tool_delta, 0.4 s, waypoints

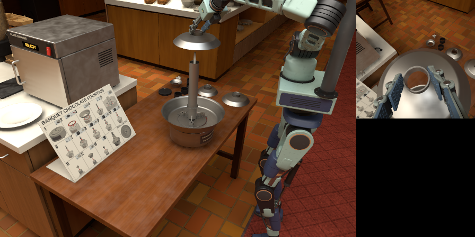R 95 370 1312, -32 70 64, 90 0 44, 52. Base. Camera 923, 1 54 84, 100 -1 0

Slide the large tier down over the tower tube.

R450461472504499496486 B500500500
